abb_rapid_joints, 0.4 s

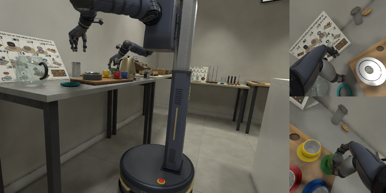R joints 53 42 -78 129 22 -93 85, 445 -120 887, 1 0 -100, 100 -9 1, 45, tips 15 17 124, 24 77 125, 7 77 125, -10 42 56, -22 42 51. L joints 67 67 -67 129 55 -73 53, 479 230 1002, 0 0 -100, -98 17 0, 69, tips 15 -5 125, 24 -88 125, 6 -89 126, -10 -40 66, -21 -39 60. Torso joints 712. Base. Camera -228 1029 931, 32 -93 -19, -94 -34 7
T_ROB_R: MoveAbsJ [52.9,41.8,-78.3,128.7,22.2,-93.1,84.7], vmax, fine, tool0;
T_ROB_R: g_MoveTo 45.1;
T_ROB_R: Set_thumb [15.3,17.0,124.4];
T_ROB_R: Set_index [23.5,77.1,125.1];
T_ROB_R: Set_middle [6.6,77.0,125.0];
T_ROB_R: Set_ring [-10.0,42.0,56.1];
T_ROB_R: Set_little [-21.9,42.0,50.8];
T_ROB_L: MoveAbsJ [67.1,67.0,-67.3,129.3,55.2,-72.9,53.0], vmax, fine, tool0;
T_ROB_L: g_MoveTo 68.6;
T_ROB_L: Set_thumb [15.0,-4.7,124.7];
T_ROB_L: Set_index [23.7,-87.8,125.3];
T_ROB_L: Set_middle [6.4,-88.6,125.6];
T_ROB_L: Set_ring [-9.9,-39.9,66.1];
T_ROB_L: Set_little [-21.4,-38.6,59.9];
Set_torso [712.4];
Set_base [0.0,0.0,0.0];

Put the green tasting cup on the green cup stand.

T_ROB_R: MoveAbsJ [52.2,42.0,-78.7,128.2,21.4,-92.2,84.7], vmax, fine, tool0;
T_ROB_R: g_MoveTo 30.1;
T_ROB_R: Set_thumb [15.6,31.6,122.2];
T_ROB_R: Set_index [22.7,70.6,124.2];
T_ROB_R: Set_middle [6.5,68.3,123.1];
T_ROB_R: Set_ring [-10.5,41.5,56.7];
T_ROB_R: Set_little [-21.6,42.0,50.7];
T_ROB_L: g_MoveTo 68.7;
T_ROB_L: Set_thumb [15.1,-4.7,124.7];
T_ROB_L: Set_index [23.6,-88.4,125.3];
T_ROB_L: Set_middle [6.3,-88.8,125.6];
T_ROB_L: Set_ring [-9.9,-40.2,65.5];
T_ROB_L: Set_little [-21.0,-39.1,59.5];
